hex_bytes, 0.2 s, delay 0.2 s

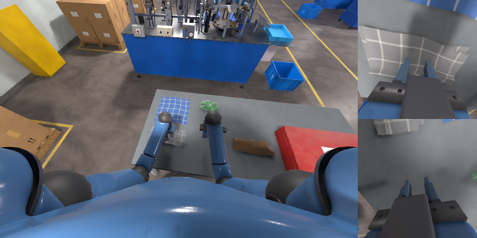R 172 725 338, 1 100 9, 13 -9 99, 36. L -77 793 360, 0 100 -1, 99 0 -13, 40. Base. Head 0 58. Camera 1616, 0 85 53, 100 0 0

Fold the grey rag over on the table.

8008008008008008009D2802801809800800800925800800800800800
